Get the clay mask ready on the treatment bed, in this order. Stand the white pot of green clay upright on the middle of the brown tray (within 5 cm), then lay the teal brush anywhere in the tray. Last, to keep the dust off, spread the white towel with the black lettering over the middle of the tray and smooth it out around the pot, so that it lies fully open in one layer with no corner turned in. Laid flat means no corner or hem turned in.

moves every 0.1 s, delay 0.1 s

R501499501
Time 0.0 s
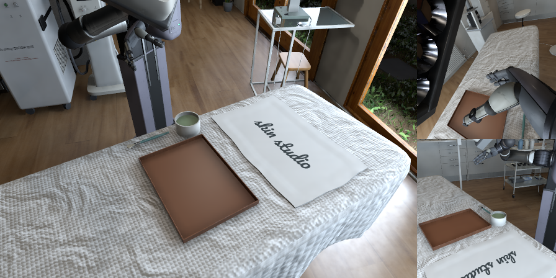C542 R457590437564541435423532445081t513490603i518589604m503589605r489590602e382598490

R501501501
R501507501e500508500
R501515501e500516500
R501524500e500525500
R501530500e499529501
R501534500e498530502
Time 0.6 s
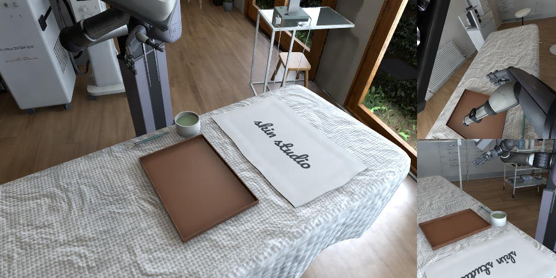C542 R457593437564541435423532445081t513490603i518589604m503589605r489590602e382602490

R500533501e498530502
R500531501e499530501
R501529501e499529500
R501529501e500529500
R501529501e500529500
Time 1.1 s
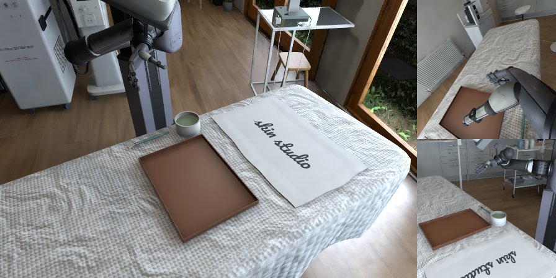C542 R457607437564541435423532445081t513490603i518589604m503589605r489590602e381615491

R501528501e500530500
R501525501e501529499
R501519501e502526498
R501511500e502517498
hold
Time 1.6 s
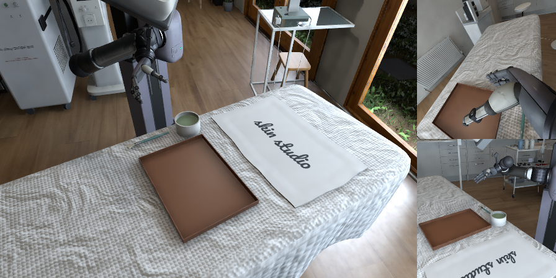C542 R457619437564541435423532445081t513490603i518589604m503589605r489590602e382627491

hold
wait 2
Rt500498500i500503499m500501500
Rt500492496i500510495m500506497r500503499
Rt498486492i500514492m500513493r500509495
Rt500483488i500517488m500517489r500515490
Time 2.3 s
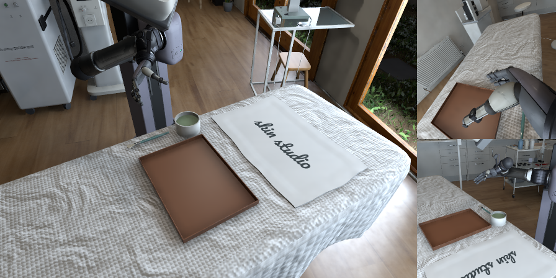C542 R457621437564541435423532445081t512487602i518592603m503591605r489590602e382629490

Rt499486489m500512491r500515489
Ri500510491m500510492
Rt500496496i500504495r500508494
Rt501499499
R501500501
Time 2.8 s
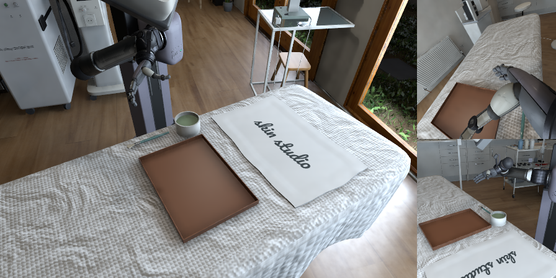C542 R457621437564541435423532445081t511470590i518609591m503609593r489607591e382629490

R503501502t501500500
R510504503502497500500
R521510506505494500500
R534517510508490501500e515501486
R546523517510486502500e522502481
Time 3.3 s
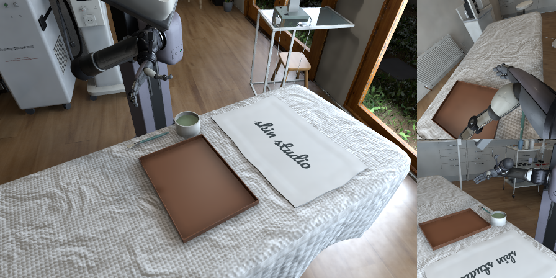C542 R459622437565542437424533444081t513469589i518610590m503611591r489611588e383628489

R556527524512483503500e528499477
R563530532514480505500e534492476
R565533540515479508500e538486474
R563534547515479511500e543481475
R556535551513479515500
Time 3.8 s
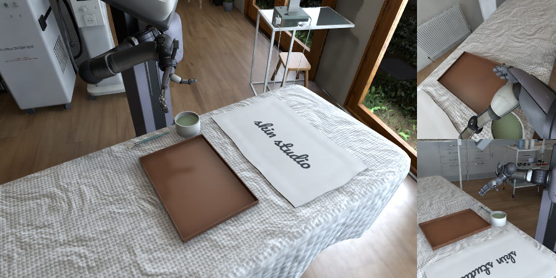C542 R483635449575555464438541433081t513469589i518610590m503611591r489611588e395627480

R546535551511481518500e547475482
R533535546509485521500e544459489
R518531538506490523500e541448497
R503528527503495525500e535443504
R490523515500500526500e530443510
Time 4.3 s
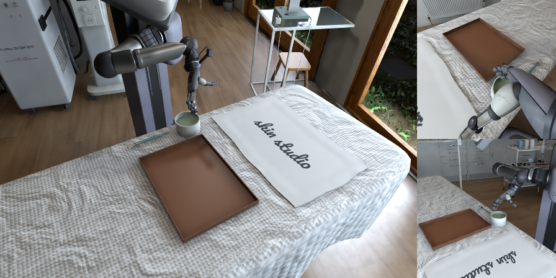C542 R501649468566574491446539425081t513469589i518610590m503611591r489611588e415614472

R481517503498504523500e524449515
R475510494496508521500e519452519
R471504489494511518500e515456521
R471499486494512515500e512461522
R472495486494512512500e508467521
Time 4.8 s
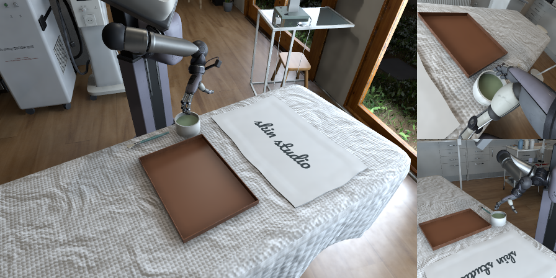C542 R493658472535593487433515428081t513469589i518610590m503611591r489611588e425592479

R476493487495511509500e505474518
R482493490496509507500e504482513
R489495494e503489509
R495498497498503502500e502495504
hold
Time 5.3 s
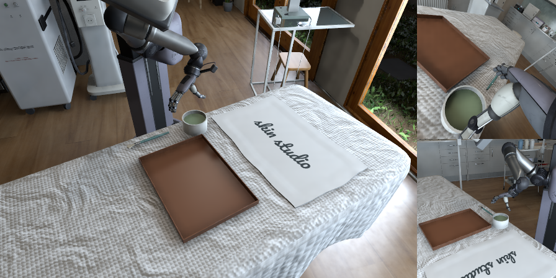C542 R483656466520595477422501438081t513469589i518610590m503611591r489611588e427581485

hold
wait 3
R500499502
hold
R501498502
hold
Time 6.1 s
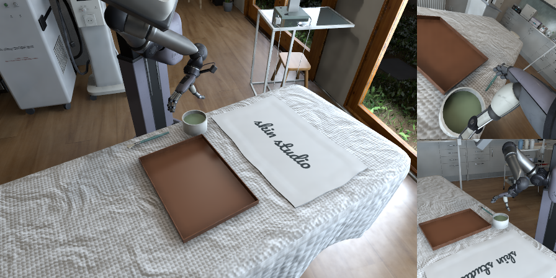C542 R483656466519595475421500439081t513469589i518610590m503611591r489611588e427581486

hold
hold
R507507502
R515515502
R520524503500499501500
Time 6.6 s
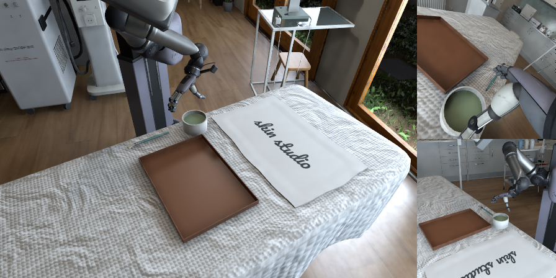C542 R484657466519595475421500439081t513469589i518610590m503611591r489611588e428581486

R520529503
R514532503
R508533502
R505529503
R505522505
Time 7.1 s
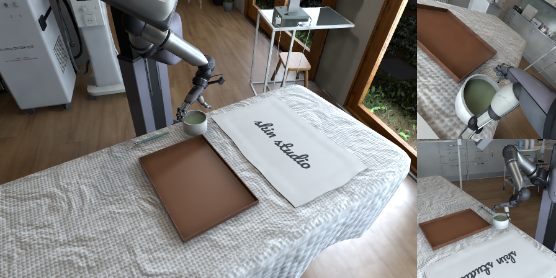C542 R490670467518595476421499438081t513469589i518610590m503611591r489611588e441584484

R505513505
hold
hold
Ri500500501
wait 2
Rt500506506m500491507r500491507
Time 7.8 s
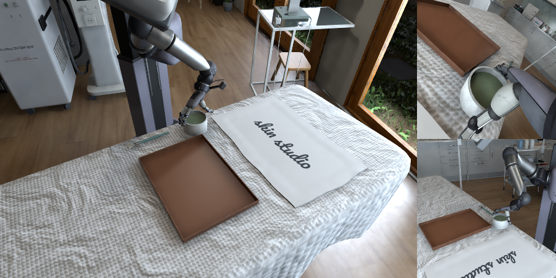C542 R491674468519595476422499438081t513469589i518611589m503611591r489611588e446586484

Rt500512509m500487509r500487509
Rm500487509r500487509
Rt500508505m500501498r500502498
hold
Rt500498500i500496503m500496501r500499500
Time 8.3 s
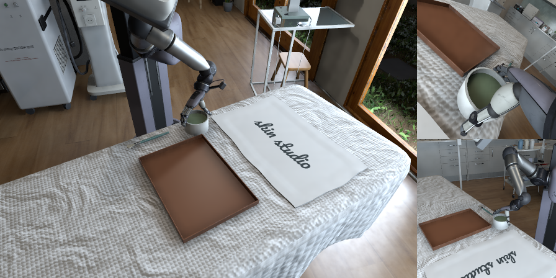C542 R491674468518595476422499438081t513480598i518611590m503603597r489603594e446586484

Rt500502500i499491505m500491505r500498501
Rt500511504i499486507m500487506
Rt500515505i499488506m500488504r500498501
Rt500514505i500490505m500489504
Rm500489504
Rt499512504i500490505m500487504r500499501
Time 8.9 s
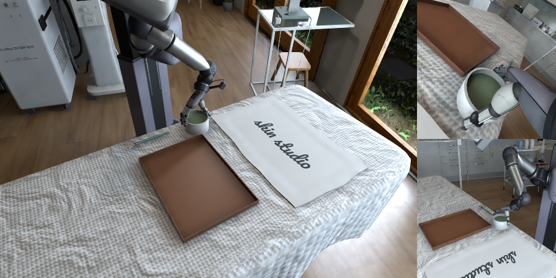C542 R491674468518595475421499438081t513486601i518601595m503599600r489601595e446586484

R501499501t499512503i500489505m500486504r500499501
R501495501t500512503r500499501
R501490501r500498501
R501483501t501513503i499490504m500487503
R500481501
Rt500516504i500493504m500488503r500499501
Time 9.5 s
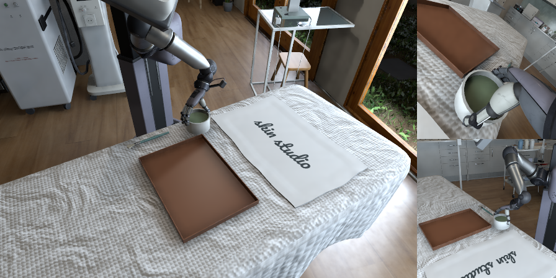C542 R491673468518595476421499438081t513489601i518596598m503594603r489599596e445585484

R500491501
R500496501t499518504i500492504r500499501
Rr500498501
hold
R500497500
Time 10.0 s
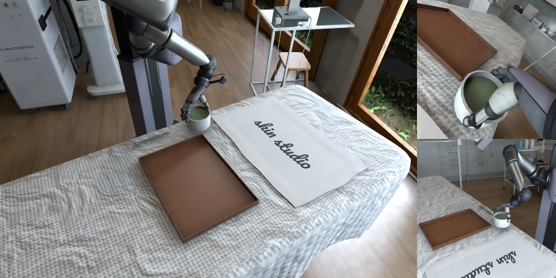C542 R491668468519595476422500438081t512489602i517596600m503593604r489598597e443583485

R500490494500498500500
R500482484500496500500
R499480468500493500500t501518504i500492503r500499501
R499483453500491500500
R499490441500490500500
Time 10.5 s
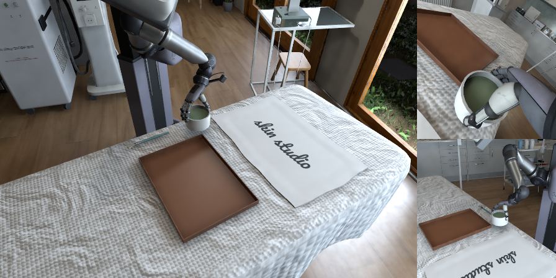C542 R492664463520595477424500435081t512489602i518596600m503594604r489596598e439583484

R499494435500489500500r500498501
R499497433499488499500
R499497432499488499500t501519504r500498501
R498498432499489500500
R498498432499489500500
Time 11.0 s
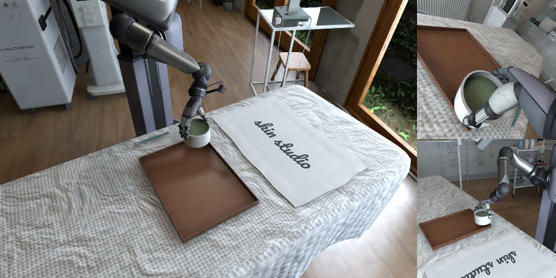C542 R492662439523595481434501425081t513488602i518596600m503593604r490594599e431588480

R499498433499489500500t501520503i499493502r500498501
R499498433499488499500
R499504437499490499500
R499512444499491500500t499518503r500497501
R500519460
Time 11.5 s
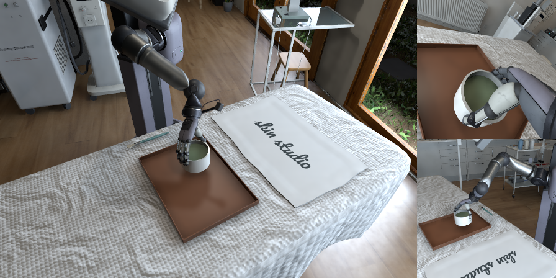C542 R491663410526595485447501415081t514490602i517596599m503594604r489593600e433596476

R501523476
R501521490499499499500
R501517497t499514503i501495503m501491502
Rt499504501i500498501m500497501r500499500
R500504502t500499500i500500499m500501500r500501500
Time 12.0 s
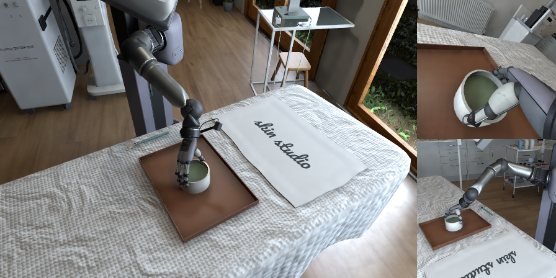C542 R491672396527595486453500412081t514490602i517597599m503594604r489593600e439604473

Rt500498499i499501499m500502499r500502499
Rt499497499i499503498m500503498r500503498
Rt501497498i499504497m500504497r500504497
Rt503488493i500510492m500510492r500508494
Rt500487491i501509493m500508493r500509494
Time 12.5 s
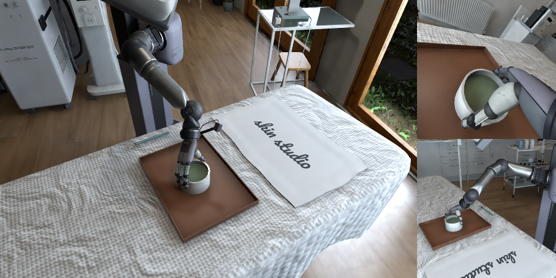C542 R491673396527595486453500412081t514485601i516601597m503598602r489597598e439605473

Rt499490493i501505497
Rt497497497i501499502
Ri501496503
Ri500497503
hold
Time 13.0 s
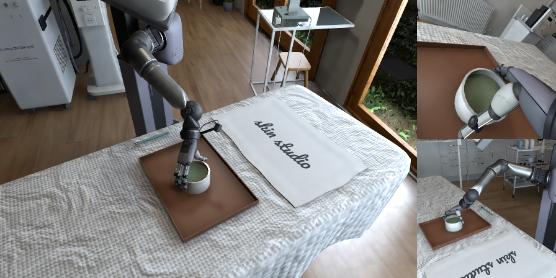C542 R491673396527595486453501412081t514473593i517607592m503606595r489605592e439605473

hold
hold
R500487501
R499476502t500503502i500494504m500495503r500496503
R493468508499497502500t500504503m500494504
R485469515498493505500t500506505i500491506m500491506r500492506
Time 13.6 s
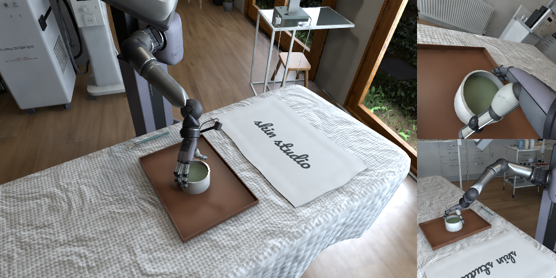C542 R491672396527595486453501412081t513473593i517605594m503606595r489605592e438604473

R476479523497487508500t500510506i500488507m500488507r500489507
R469490530497483510500t500509505i500487507m500488506r500488507
R465500535496481512500t500508504i500486505m500488504r500488504
R467504537496480512500t500505503i500487502m500489502r500488502e447499512
R472506535496481511500t500506503i500489501m500489501r500488500e475471521
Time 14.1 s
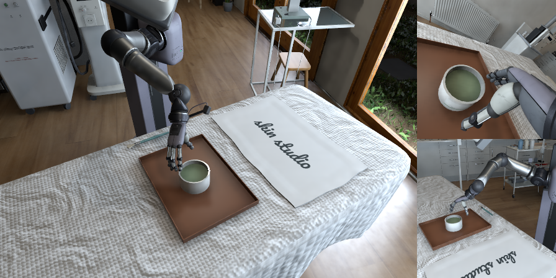C542 R481663405519597486470492405081t513485601i517587605m503589605r489590602e420598476

R473505532497483510500t500509503i500489500m500488500r500488500e501449529
R471504529497485510500t500513502i500489500m500488500r500488500e520437535
R467504531497484511500i500490500m500488500r500487500e526443538
R464504534497483512500t500512500i500491500m500489500r500489500e527451538
R463505537497481512500t500510500i500495500m500495500r500495500e526460536
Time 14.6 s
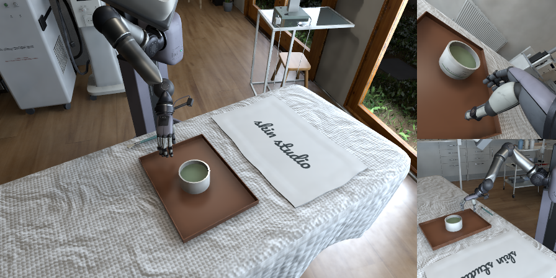C542 R470665417510598484494484401062t513497605i517570606m503573605r489573602e418581487

R462505538497481512500t500510500i500496500m500496500r500497500e524468533
R463506539497480513500t500510500m500498500e521475529
R463507539497480513500t500503500i500496500m500497500e518481525
R465506538497480512500i501500500m500499500e514486520
R468506535497482511500t500502500i500499500m500499500e510490516
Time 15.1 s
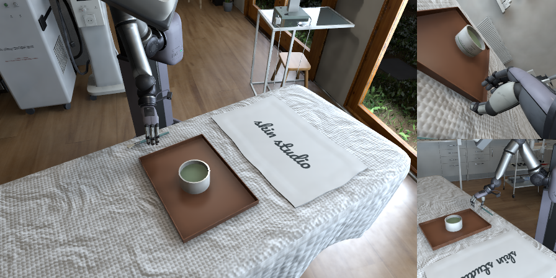C542 R452668434496597478528480406038t513512605i517562606m503564605r489564602e427567501

R475504529498485509500t500504500i500502500m500501500e506493511
R482503522498489507500m501500500e503496507
R490501513499493504500m501500500e501498503
Rm500499500
Rm499500500
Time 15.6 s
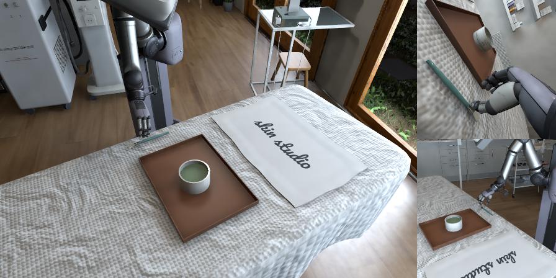C542 R441670445489596473549481415036t513515605i517563606m504563605r489564602e429564506

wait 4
R500499500
R500499499
hold
hold
hold
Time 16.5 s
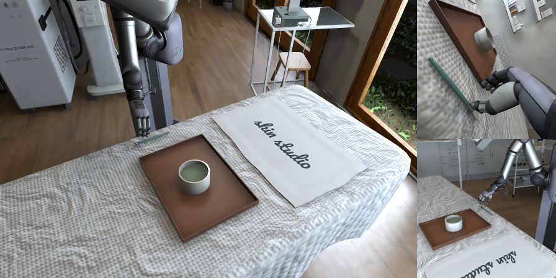C542 R440670445489596473550482415035t513515605i517563606m503563605r489564602e429564506

R500507502t500502500i500497500m500498500r500498500e509504493
R500515503t500505499i500497499r500496500e517509485
R500522503t500513497i500492498m501496499r500497500e524514479
R501523503t500504499i500497499m501499499e524516477
R500520502t500509498i500494499m500497499e522516479
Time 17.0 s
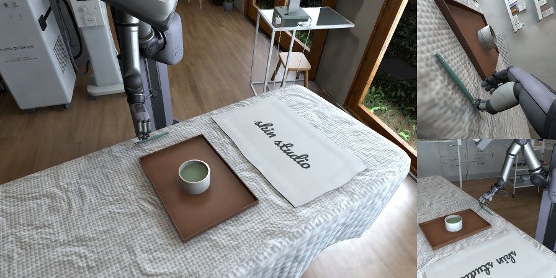C542 R440675445489596473550482415024t513523603i517558604m503560605r489561602e434566502

R500517502t499494501i500503501m500500501e517514482
R500511501
hold
Rt500497501
hold
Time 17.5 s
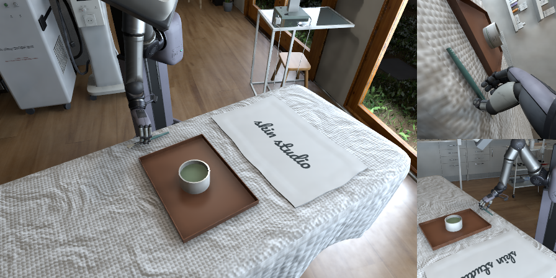C542 R440680446489596473550482415027t512521604i517560605m504560606r489561602e440571496

Rt501497501
Rt501496501
Rt501503500i500495500m500494499r500495500
hold
Ri500495500m500494500r500495500
Rt500503500i500495500m500495500r500495500
Rt500503500i500495500m500496500r500495500
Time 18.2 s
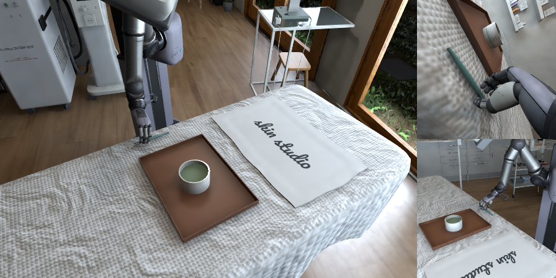C542 R440680446489596473550482415020t512523604i517555605m504555605r489556602e440571496

Ri500495500m500495500r500495500
Rt501503500i500495500m500495500r500495500
Rt501504500i500495500m500495500r500495500
Ri500495500m500495500r500495500
Rt501499500i500494500m500500499r500495500
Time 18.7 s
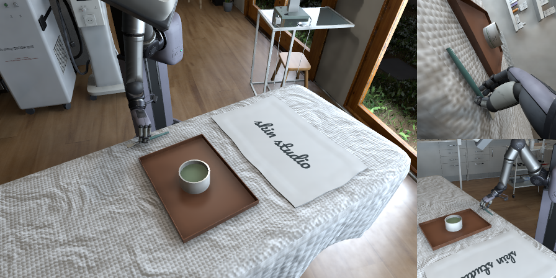C542 R440680446489596473550482415010t512525604i517548606m504548606r489548602e440571496

Rt501505499i500497499m500498499r500494500
Rt502513496i500494497m500496498
R500499501t503521493i499490495m500494498
R500495501t503522492i499490495m500494497e505497505
R500489501t503522492i499488495m500493497r501497499e509493511
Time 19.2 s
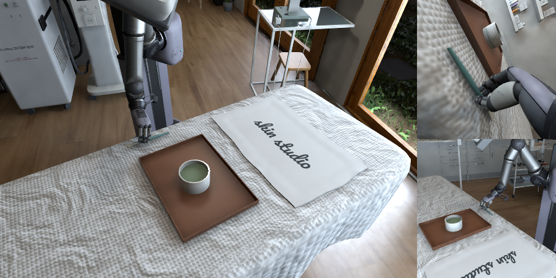C542 R440680446489596473550482415007t512527604i517546605m503547605r489544603e440571496

R501481501t502521492e513489518
R501480501i500487495m501493497r501496498e511489518
R500486501i500486494
hold
R500498500
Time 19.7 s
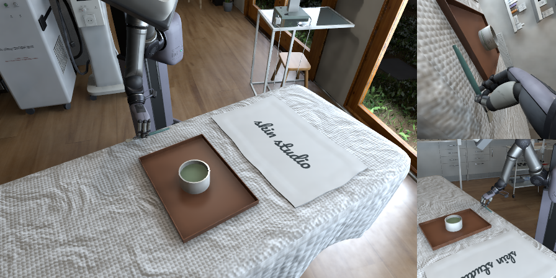C542 R440674446489596473550482415007t514527604i519547606m503546605r490542602e444568502

Rt499515495i498490496m500496498r500499499
hold
R501498500
R505492497e506497507
R511485492500499500500e512495512
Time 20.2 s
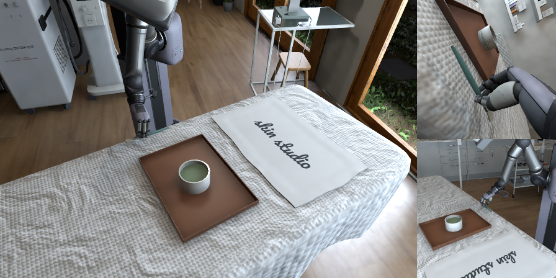C542 R440674446489596473550482415007t513527604i518547605m503546605r489542602e444568502

R524485482500496500500e515498509
R536489472500494500500e513503501
R546494464500493500500e511507493
R550495460500493500500
R552495460500493500500t499516494m500495498
